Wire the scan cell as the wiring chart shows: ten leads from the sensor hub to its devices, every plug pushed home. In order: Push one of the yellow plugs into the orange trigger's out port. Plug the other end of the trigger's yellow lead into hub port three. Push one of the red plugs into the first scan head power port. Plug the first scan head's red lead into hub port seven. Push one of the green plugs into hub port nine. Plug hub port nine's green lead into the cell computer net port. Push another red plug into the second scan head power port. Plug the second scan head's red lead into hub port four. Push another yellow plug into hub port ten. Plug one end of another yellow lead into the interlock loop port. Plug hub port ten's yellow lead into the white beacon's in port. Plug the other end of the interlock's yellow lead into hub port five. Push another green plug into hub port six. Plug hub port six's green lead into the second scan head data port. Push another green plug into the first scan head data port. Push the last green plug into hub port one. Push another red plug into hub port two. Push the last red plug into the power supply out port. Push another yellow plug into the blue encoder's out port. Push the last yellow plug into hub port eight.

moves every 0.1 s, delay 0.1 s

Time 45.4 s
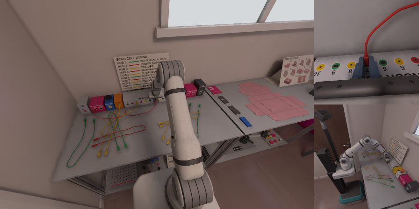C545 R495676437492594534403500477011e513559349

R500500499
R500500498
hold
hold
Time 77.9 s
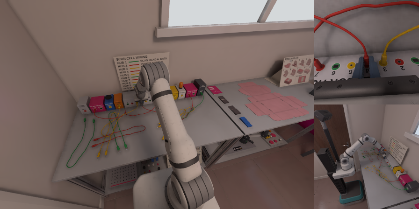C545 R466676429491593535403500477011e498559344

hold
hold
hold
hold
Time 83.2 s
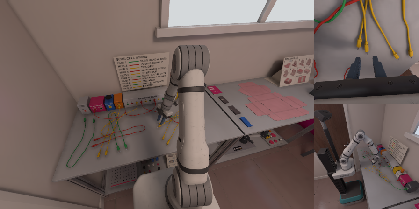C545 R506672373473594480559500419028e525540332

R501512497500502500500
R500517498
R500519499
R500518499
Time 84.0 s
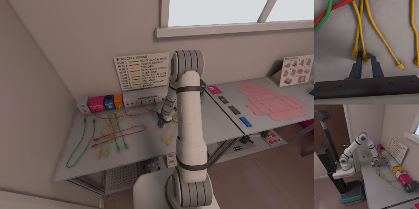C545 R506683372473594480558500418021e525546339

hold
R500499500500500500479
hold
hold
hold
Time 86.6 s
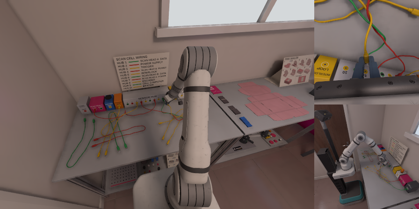C545 R522665418481593530416500446011e531543336

R508509527501522500500
R508513529501518500500
R507517529500513500500
R504517523500507500500
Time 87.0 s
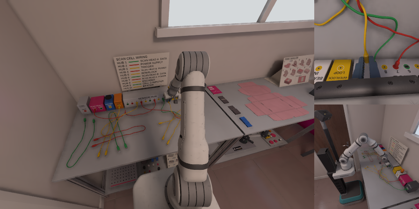C545 R526670430490593535404500473011e530551344

R501514514
R500507506501501500500
hold
hold
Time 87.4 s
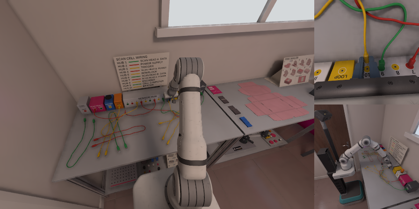C545 R526675435492593536403500477011e530555347

hold
R500500500
R500500501
R500500505
R499500508499500500500
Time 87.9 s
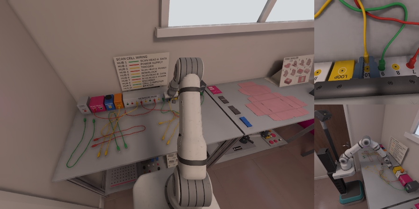C545 R526675436492593536403500477011e530556348

R499501509
R499501508
R498500507
R498499507
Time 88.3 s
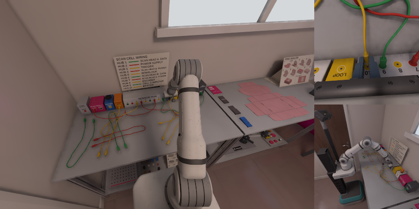C545 R526675440492593535403500477011e530558350

R498499509
R497500512
R497500512
R497500512
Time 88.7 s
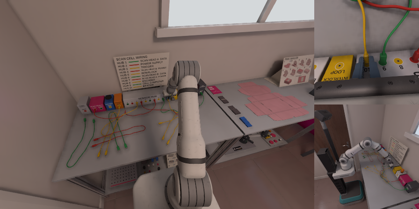C545 R525675443492594534403500477011e529560352

hold
hold
R500500503
R501500499
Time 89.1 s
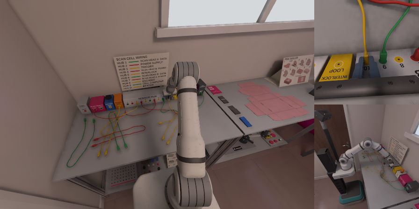C545 R524675444492594533403500477011e529561352

R501500498
hold
R501500498
hold
R501500498500500500517
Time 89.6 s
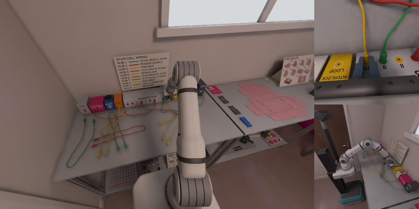C545 R525675443492593535403500477011e529560351

hold
hold
hold
hold
hold
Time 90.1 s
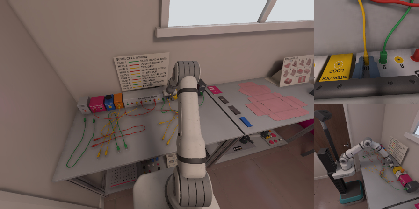C545 R525675443491593535403500477013e529560351

hold
hold
R500498499
R500490495
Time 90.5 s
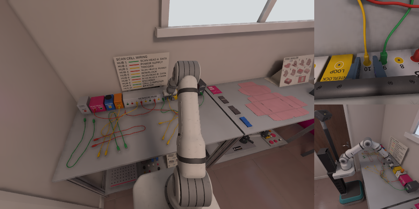C545 R525675443492593535403500477028e529560351

R499482490500498500500
R498479481500491500500
R497480473500484500500
R497484470499480500500
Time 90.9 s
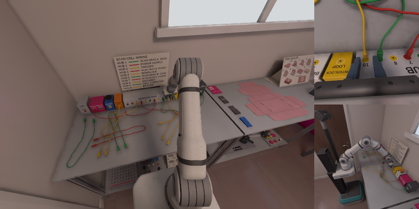C545 R524668437489593535405500469028e530551344

R497488469499477500500
R496492469500475500500
R495493467500474500500
R495494465499473500500
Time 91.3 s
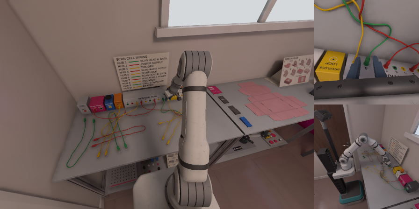C545 R523663423478593528421500438028e532544337

R496496464499472500500
R496497464500471500500
R495498464500471500500
R494499463500471500500
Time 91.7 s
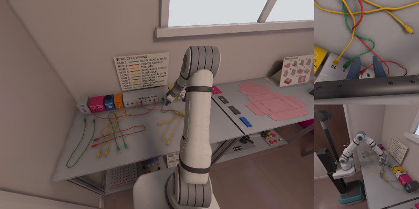C545 R521661408469593517454500411028e534540331

R495500463500471500500
R495501463499470500500
R495502462499470499500
R494502463500470499500
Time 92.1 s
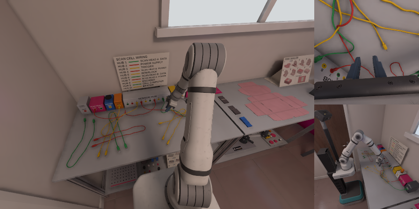C545 R518661391465594501497500400028e534537328

R494502463500470500500
R495503463500470500500
R495505463500471500500
R495506464500471500500
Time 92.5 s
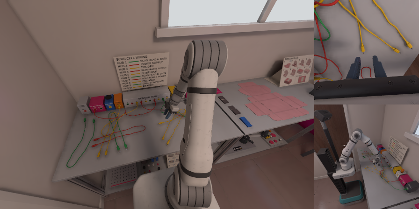C545 R516663375468594486541500409028e531535324

R495506464499470500500
R495507464499470499500
R495508466500471499500
R495509468500472500500
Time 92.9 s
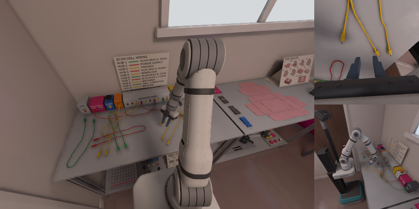C545 R513666360478594474576500435028e527533322

R496511472500475500500
R497512479500484500500
R498512487500493500500
R500507494
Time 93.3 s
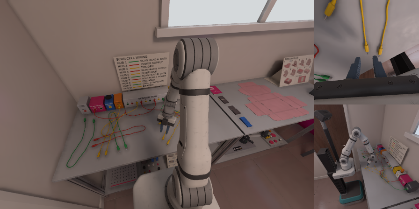C545 R512670349487594468592500461028e524534323

R500502498500499500500
hold
hold
R500504501
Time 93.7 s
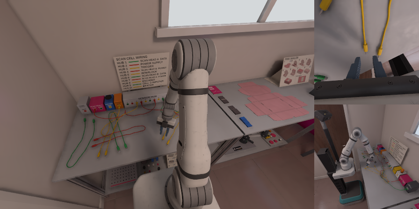C545 R512672348487594468593500463028e524534323

R499508500
R499514500
R499519500500499500500
R500521500
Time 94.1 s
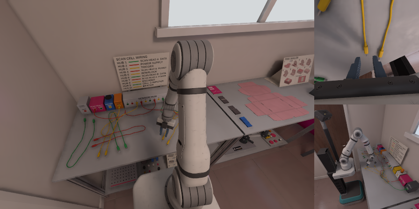C545 R512676348488594468593500463028e523537328

R500519500
R500514500
R500508500
R500504499
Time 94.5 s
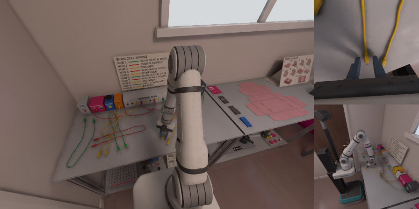C545 R511684348488594468593500464028e522542333

hold
R500500500
R500499501500500500472
hold
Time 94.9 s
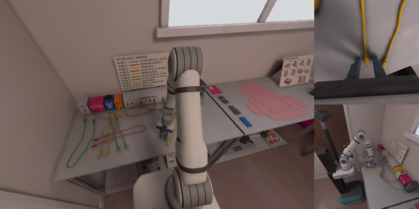C545 R511684348488594468593500464028e522542333

R500500500
hold
hold
hold
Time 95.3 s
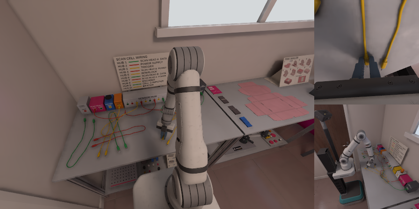C545 R511684348488594468593500464011e522542334

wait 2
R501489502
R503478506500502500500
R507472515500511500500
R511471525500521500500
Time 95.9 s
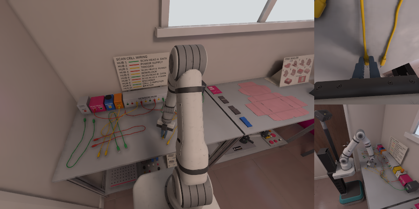C545 R512678350487594469592500461011e525538328

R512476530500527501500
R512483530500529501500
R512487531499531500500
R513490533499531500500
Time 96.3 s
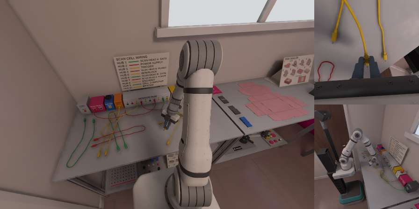C545 R517669363475594477569500427012e532536326

R513492532500531500500
R513494532500531500500
R512495532500531500500
R512496533501531500500
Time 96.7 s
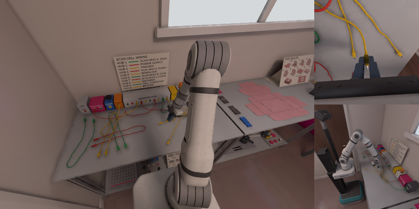C545 R523665377466594490528499404011e537537327

R513497533501531500500
R513498533500531501500
R513499534500531500500
R513499534500530500500
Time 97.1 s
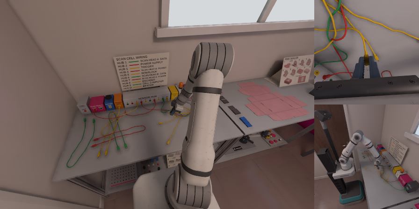C545 R529664391465593506481499402011e539538329

R513500534501530500500
R513502534501531500500
R513503534500531500500
R513503534500530500500
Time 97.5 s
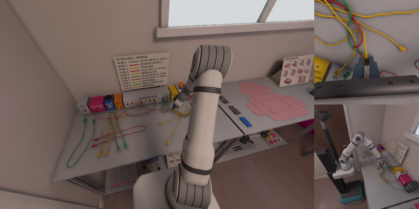C545 R534665406471593522439500421011e540541333

R513504534500529500500
R512505534501528500500
R511507534501526500500
R511509534500524500500
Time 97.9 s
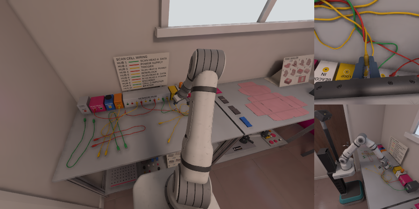C545 R540667421483593532412500453011e540547339

R511512535500520500500
R510515535501514500500
R507516528501507500500
R503514517
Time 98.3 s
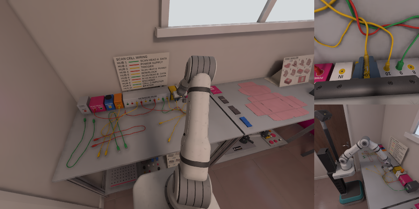C545 R544673436491593535403499477011e540557348

R501508507
hold
hold
R498497495
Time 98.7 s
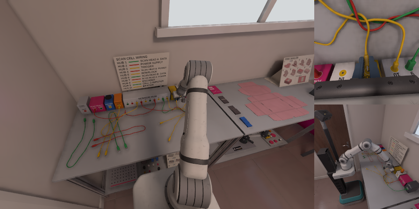C545 R545676439491593535402499478011e540559350

R495494489
R490494478499500499500
R487496470
R485498466
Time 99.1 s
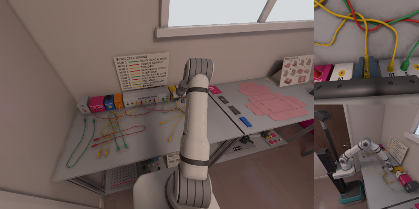C545 R542674432492593535402500478011e538553345

R485500465
R485502465499499500500
R485505466
R486507467
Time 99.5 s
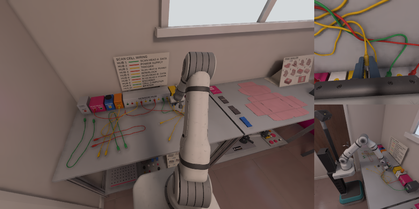C545 R535674417492594534403500477011e534546338

R486509468
R487512471
R489515477
R494515485
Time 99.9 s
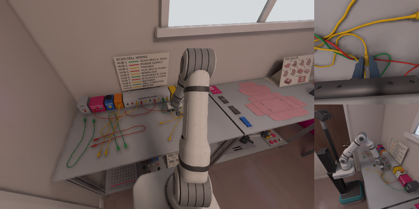C545 R530679404493594534403501477011e532544336

R497514490
R498511495
R498511496499500500517
hold
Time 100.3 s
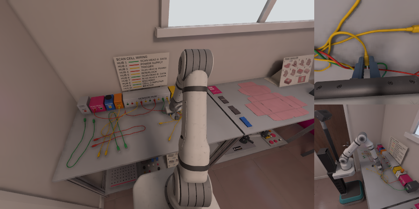C545 R528682401493594535403501477012e531545338

hold
hold
hold
hold
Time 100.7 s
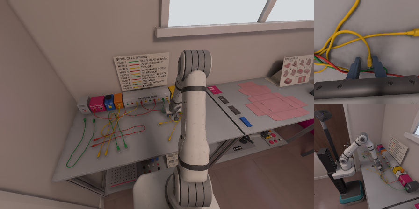C545 R528684400493594533403501477029e531546339

R500497500
R500494499
R500491499
R500489499499500500500
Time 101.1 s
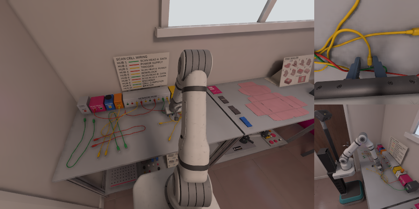C545 R528683400493594534403501477029e531544337

R499489499498500500500
R499489500498501500500
R498489500497501500500
R499489501497502499500
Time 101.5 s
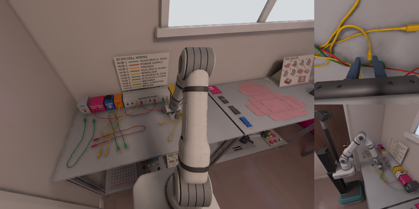C545 R528678400493595532402500478029e531542334

R498488502495503499500
R497488503493503499500
R497491503493503499500
R498495502495502499500
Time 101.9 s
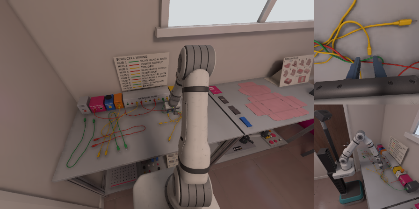C545 R526673401495597524402500481029e529540332

R499498501497501499500
hold
hold
hold
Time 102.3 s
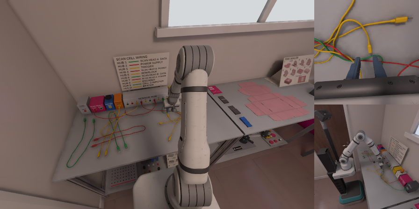C545 R526672402496598521401500483029e529541333

R499502495
R498504491500499500500
R497511491500497500500
R496520493500495500500
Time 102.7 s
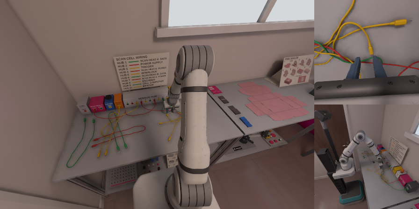C545 R525673400496598521402500482029e528541333

R496524500
R496522506
R497516507
R499510505
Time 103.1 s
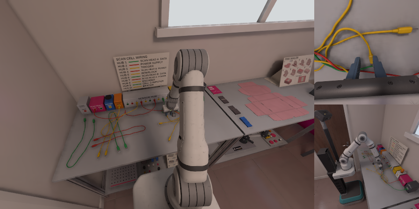C545 R524682400495598520402500478028e528546339

R499510505500500500472
R499510505
hold
hold
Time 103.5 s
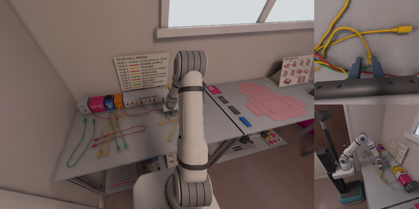C545 R523682401494598519403499478015e528546340

hold
hold
R500501502500500500505
hold
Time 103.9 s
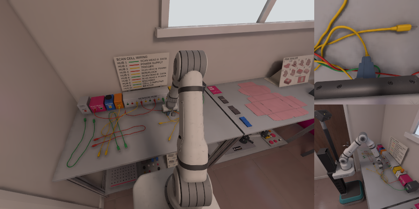C545 R523682401494598520403498478000e528546339

hold
hold
hold
R500490499500500500528
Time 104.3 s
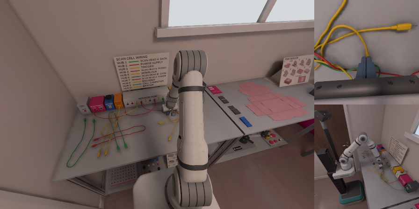C545 R523682401494598519403498478000e528546339

R500479498500500499500
R499476499501499498500
R498480500
R498489501501499499500
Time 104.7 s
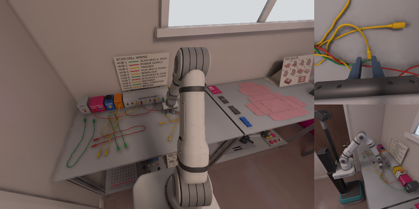C545 R522674401495598520403500477028e527541333

hold
hold
hold
hold
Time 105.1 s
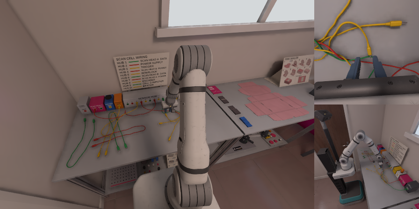C545 R522672401495598521403500476028e527540332

hold
hold
hold
hold
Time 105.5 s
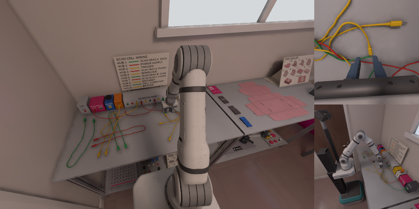C545 R522672401495598521403500476028e527540332

hold
hold
hold
hold
